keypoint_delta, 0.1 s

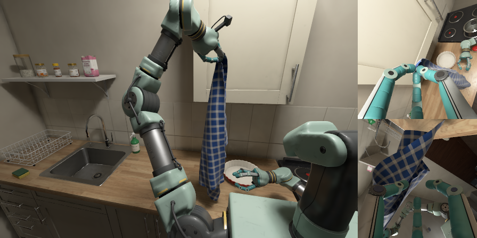R 276 592 655, -100 2 1, -1 0 -100, 41, tips 0 -29 146, 25 14 146, -25 14 146. L 154 11 672, 60 50 63, 56 30 -77, 4, tips 0 6 147, 11 -6 147, -9 -7 147. Camera 786, -1 37 93, 100 3 0

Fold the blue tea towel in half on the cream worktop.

R488504510499495500502495491t500499501i502501501m498501501 L499500501497499503502502496t500486492i482510489m518512488
